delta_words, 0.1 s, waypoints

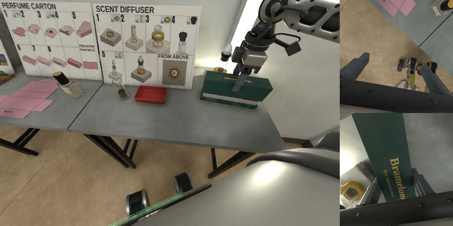R 238 255 346, 0 100 0, -25 0 -97, 60. L -479 90 167, 0 100 0, 94 0 34, 110. Base. Head -20 52. Camera 345, 0 78 62, 100 0 0

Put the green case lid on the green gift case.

R down 2 tipnear 1 close 10 L left 1 B500500500 E501500
